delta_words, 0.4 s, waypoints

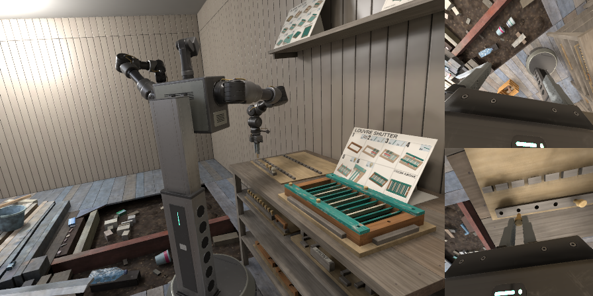R 195 462 1684, 0 100 0, 30 0 -95, 16. L -435 93 1870, 0 100 0, 84 0 -54, 110. Base. Camera 560, -3 24 97, 99 11 0

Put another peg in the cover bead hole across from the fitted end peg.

R right 34 up 45 near 56 tipaway 0 close 16 L near 1 B500500500
